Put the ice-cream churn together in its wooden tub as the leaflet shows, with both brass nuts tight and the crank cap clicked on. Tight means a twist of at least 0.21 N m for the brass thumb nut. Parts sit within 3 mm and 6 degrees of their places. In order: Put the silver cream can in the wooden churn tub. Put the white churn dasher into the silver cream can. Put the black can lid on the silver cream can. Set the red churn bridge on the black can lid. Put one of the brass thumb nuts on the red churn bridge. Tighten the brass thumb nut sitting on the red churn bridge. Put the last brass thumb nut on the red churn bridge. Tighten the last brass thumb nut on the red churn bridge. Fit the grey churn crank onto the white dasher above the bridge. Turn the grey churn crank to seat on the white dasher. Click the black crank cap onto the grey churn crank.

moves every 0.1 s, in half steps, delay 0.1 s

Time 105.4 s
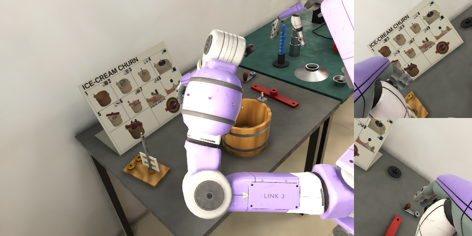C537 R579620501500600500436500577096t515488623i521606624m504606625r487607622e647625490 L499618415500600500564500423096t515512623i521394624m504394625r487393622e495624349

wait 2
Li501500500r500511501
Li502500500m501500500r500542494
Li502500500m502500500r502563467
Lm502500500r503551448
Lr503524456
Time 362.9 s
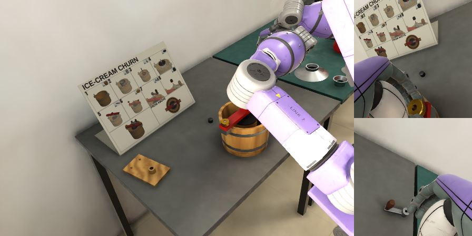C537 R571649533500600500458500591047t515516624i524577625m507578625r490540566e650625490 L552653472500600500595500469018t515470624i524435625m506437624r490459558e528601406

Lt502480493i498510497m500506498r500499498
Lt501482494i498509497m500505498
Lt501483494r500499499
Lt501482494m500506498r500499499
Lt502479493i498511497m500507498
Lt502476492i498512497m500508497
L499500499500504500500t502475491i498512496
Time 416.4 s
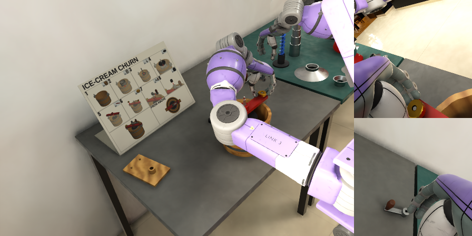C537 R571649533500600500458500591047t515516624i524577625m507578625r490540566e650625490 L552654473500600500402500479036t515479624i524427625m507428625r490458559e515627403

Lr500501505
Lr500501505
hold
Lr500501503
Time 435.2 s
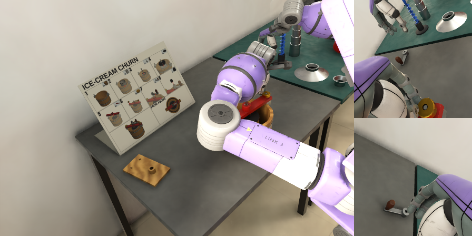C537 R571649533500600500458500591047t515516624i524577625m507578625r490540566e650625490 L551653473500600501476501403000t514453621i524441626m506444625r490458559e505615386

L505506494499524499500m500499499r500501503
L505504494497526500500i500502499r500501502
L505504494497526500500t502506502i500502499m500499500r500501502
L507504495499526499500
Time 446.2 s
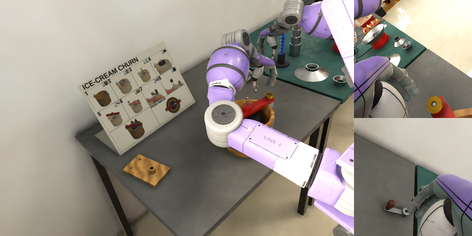C537 R571649533500600500458500591047t515516624i524577625m507578625r490540566e650625490 L553647473500600500417500444043t514482624i524424625m506424625r490460566e509621394

L507498490500468500500e486486474
L507500493500468500500e489486476
L507500493500466500500
L507500493500466500500
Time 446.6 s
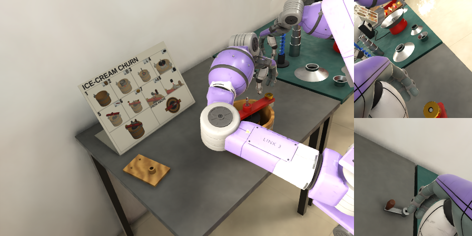C537 R571649533500600500458500591047t515516624i524577625m507578625r490540566e650625490 L554647471499600500434500425043t514482624i524424625m506424625r490460566e506617389

L507498493501466499500
L507498493501466499500
L507498493500468500500
L504500493499474499500
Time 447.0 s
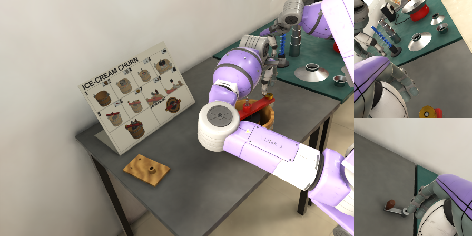C537 R571649533500600500458500591047t515516624i524577625m507578625r490540566e650625490 L556647469500600500457500410043t514482624i524424625m506424625r490460566e506613386

L504500496500480500500e502480491
hold
L501500499500498500500
hold
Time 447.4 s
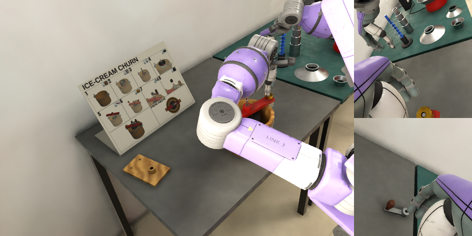C537 R571649533500600500458500591047t515516624i524577625m507578625r490540566e650625490 L557647468500600500466500406043t514482624i524424625m506424625r490460566e506611385

L500500500
Lt501498500i500502500m500502500
L500504500t501495500
L500510497t500498500
L500516497t500495500i500503500m500502500r500500499
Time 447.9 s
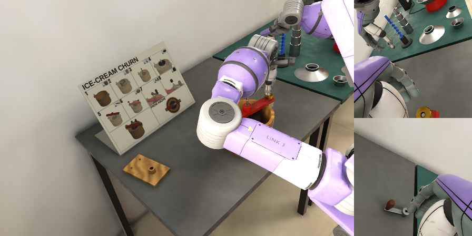C537 R571649533500600500458500591047t515516624i524577625m507578625r490540566e650625490 L557648468500600500466500406038t515479624i524426625m506425625r490460566e506611385

L501518496t500501500i500501500m500501500r499500500
L500520497i500499500r500500501
L499522499i500499500r500500501
L500518500i500499500
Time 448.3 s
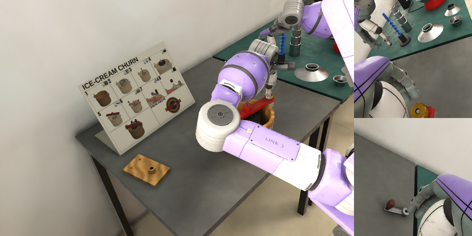C537 R571649533500600500458500591047t515516624i524577625m507578625r490540566e650625490 L557652468500600500465500406038t515480624i524426625m506426625r490460567e505613384

L500512500
L500506500
hold
hold
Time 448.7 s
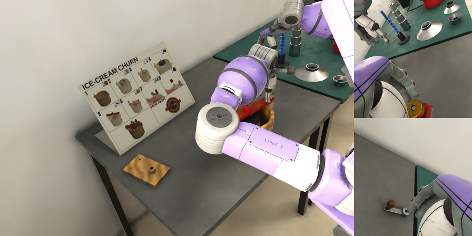C537 R571649533500600500458500591047t515516624i524577625m507578625r490540566e650625490 L557654468500600500465500406039t515480624i524426625m506426625r490460567e505614384

Lt500498500i500503500m500502500
Lt500492500i500508500m500508500
Lt500489500i500512500m500511500
Lt500498500i500502500m500501500
Lt501491498i499504499m500503498r500500498
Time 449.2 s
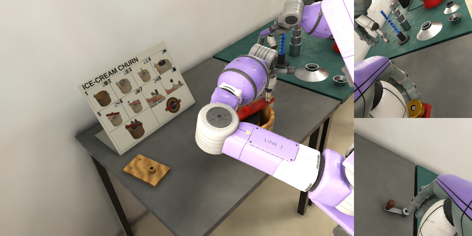C537 R571649533500600500458500591047t515516624i524577625m507578625r490540566e650625490 L557654468500600500466500406025t515473624i524433626m506432625r490460567e505614384

Lt502478492i498510496m500510495r500500497
Lt504464483i498519493m499518492r500500497
Lt504467485r500500497
Lt503473489i498516495m500515494r500500497
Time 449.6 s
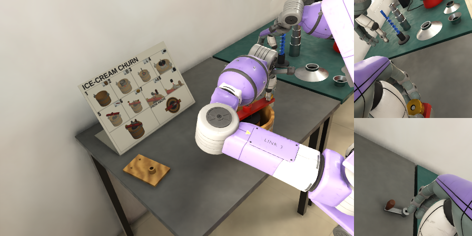C537 R571649533500600500458500591047t515516624i524577625m507578625r490540566e650625490 L557654468500600500466500406018t516468623i524435625m505434624r490460563e505614384

Lt502475490i497515495m500514495r500500497
Lr500500497
Lt502476490i498514495m499513495r500499497
hold
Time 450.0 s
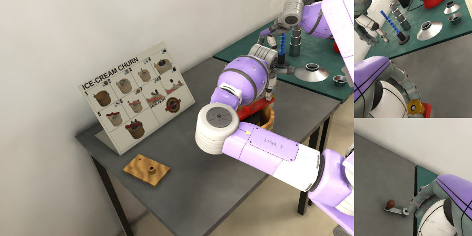C537 R571649533500600500458500591047t515516624i524577625m507578625r490540566e650625490 L557654468500600500466500406019t516469623i524435625m505435624r490459559e505614384

Lt502477491i498513496m500512495r500499498
Lr500499498
Lt502478492
Lr500499499
Lt501478492m500511496r500499499
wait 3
L499500499
hold
hold
L499500499500502500500
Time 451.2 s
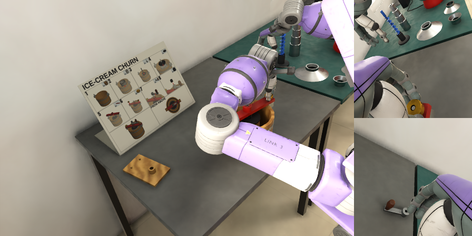C537 R571649533500600500458500591047t515516624i524577625m507578625r490540566e650625490 L557654468500600500465500406019t515469623i523435625m505435625r490457556e505614384

L499500499500506500500t501477491m500512495
L499500499500510500500t502474489i498515495m500514494
L500500500500512500500t502471487i498517494m500516493
L500500500500514500500t503469487i498518494
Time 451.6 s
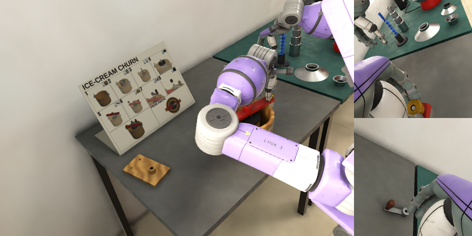C537 R571649533500600500458500591047t515516624i524577625m507578625r490540566e650625490 L557654468500600500461500408019t515469623i524435625m505435625r490457556e504616384

L500500500500514500500t502472489i498516495m500515494
L500500500500512500500t501480493i498512497m501511496
L500500500500508500500
Lt501481493i497511496
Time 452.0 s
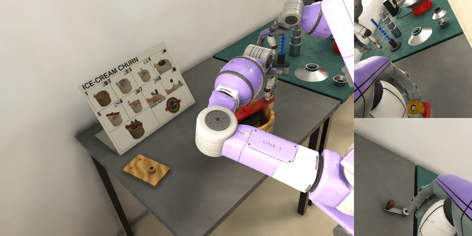C537 R571649533500600500458500591047t515516624i524577625m507578625r490540566e650625490 L557654468500600500453500412019t515469623i524435625m506434625r490457556e504617385

L500500500499502501500t501482494m499510496
Li498510497
hold
Lt502480493i499511497m500511496
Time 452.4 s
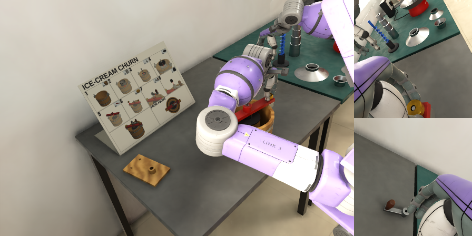C537 R571649533500600500458500591047t515516624i524577625m507578625r490540566e650625490 L557654468499600500451500413019t515469623i523435625m506434625r490457556e504617385

L497500500500502500500
L499500499500506500500
L500500500500510500500
L500500500500512500500t502477491i498513495m500512494
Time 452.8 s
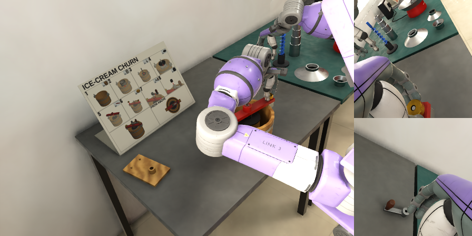C537 R571649533500600500458500591047t515516624i524577625m507578625r490540566e650625490 L557654468500600500448500415019t515469623i524435625m506435625r490457556e504618386

L500500500500514500500t502475490i498514495m500513494e500502500
L500500500499514499500
L500498500500512500500t502472488i497515495m499514494
L500498500500510500500
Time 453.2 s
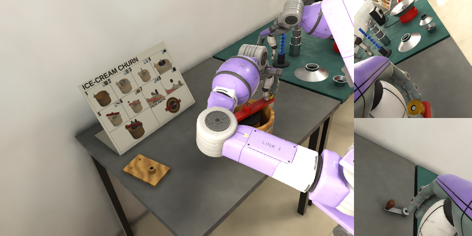C537 R571649533500600500458500591047t515516624i524577625m507578625r490540566e650625490 L557654468500600500440500420019t515469623i524436625m507435624r490457556e504619386

hold
Lt502473489
Lt501480493i498512496m500511496
hold
Lt501480493i498511496m500510496
L499500499500502500500t501480493
L499500499500506500500i499511497
